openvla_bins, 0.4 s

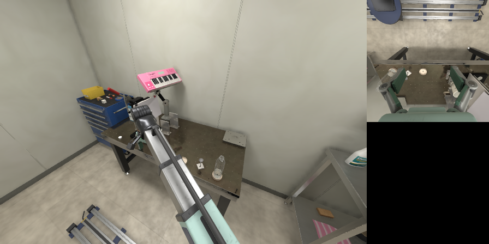R -179 155 647, 0 83 56, -91 -23 34, 96. Base. Camera 781, 0 -83 -55

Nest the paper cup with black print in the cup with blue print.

120 103 195 143 103 110 255 128 128 128
